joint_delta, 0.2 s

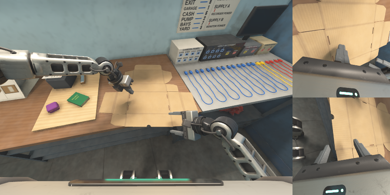R joints -20 29 -9 133 -134 65 -79, 320 -129 37, 41 57 -72, 85 6 53, 75. L joints 88 36 -111 92 -83 43 32, 492 85 69, 13 -41 -90, -36 -87 34, 0. Torso joints 451. Base. Head 0 52. Camera 115 0 497, 62 0 -79, 0 -100 0

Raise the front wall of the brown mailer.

R506461470467460471507500 L461479494465484464535500 B500500500
